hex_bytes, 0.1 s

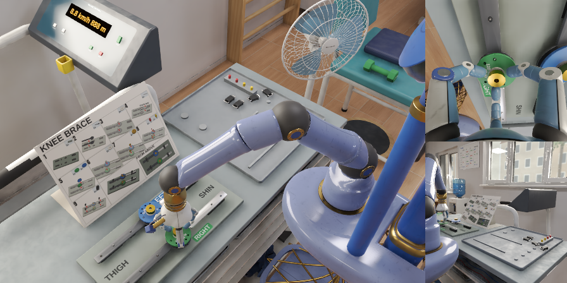R -91 1082 665, 0 100 0, -21 0 98, 40, tips 0 -28 132, 24 14 133, -24 13 133. Base. Camera 1138, 1 72 69, 100 -1 0

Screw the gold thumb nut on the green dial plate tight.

800800800809806591B8A800800800800800800800800800800800800
